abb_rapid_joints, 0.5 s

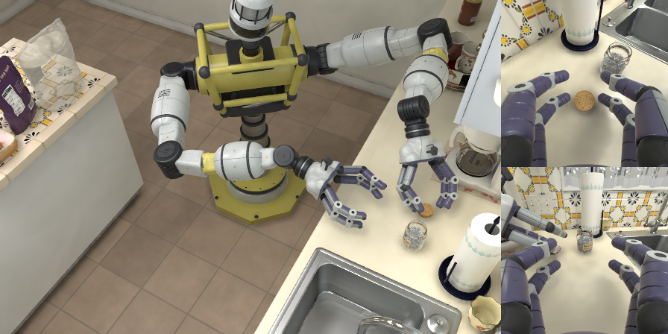R joints 94 8 -77 82 32 -34 144, 935 290 90, 68 73 -11, 73 -68 0, 121, tips 29 -73 235, 29 73 235, -29 73 234, -29 -73 235. L joints -37 128 52 95 -99 51 -41, 954 506 66, 79 2 -62, 3 -100 0, 68, tips 29 47 235, 29 -47 234, -29 -47 235, -29 46 234. Torso joints 309. Camera 1895 -179 1512, -64 5 -76, 13 99 -5
T_ROB_R: MoveAbsJ [94.4,7.6,-76.9,82.4,32.1,-33.7,144.5], vmax, fine, tool0;
T_ROB_R: g_MoveTo 121.2;
T_ROB_R: Set_thumb [29.5,-73.5,234.7];
T_ROB_R: Set_index [29.5,73.3,234.5];
T_ROB_R: Set_middle [-29.5,72.5,234.4];
T_ROB_R: Set_ring [-29.5,-73.1,234.9];
T_ROB_L: MoveAbsJ [-37.3,128.5,52.0,95.5,-98.8,50.8,-40.5], vmax, fine, tool0;
T_ROB_L: g_MoveTo 68.3;
T_ROB_L: Set_thumb [29.5,47.1,234.6];
T_ROB_L: Set_index [29.5,-46.8,234.4];
T_ROB_L: Set_middle [-29.5,-46.8,234.5];
T_ROB_L: Set_ring [-29.5,46.4,234.5];
Set_torso [309.0];

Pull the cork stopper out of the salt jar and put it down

T_ROB_R: g_MoveTo 120.5;
T_ROB_R: Set_thumb [29.5,-73.2,234.7];
T_ROB_R: Set_index [29.5,72.8,234.5];
T_ROB_R: Set_middle [-29.5,72.6,234.5];
T_ROB_R: Set_ring [-29.5,-73.0,235.0];
T_ROB_L: MoveAbsJ [-33.4,129.1,54.4,93.3,-93.2,55.8,-45.1], vmax, fine, tool0;
T_ROB_L: Set_thumb [29.5,47.2,234.6];
T_ROB_L: Set_index [29.5,-46.8,234.3];
T_ROB_L: Set_middle [-29.5,-46.8,234.7];
T_ROB_L: Set_ring [-29.5,46.5,234.6];
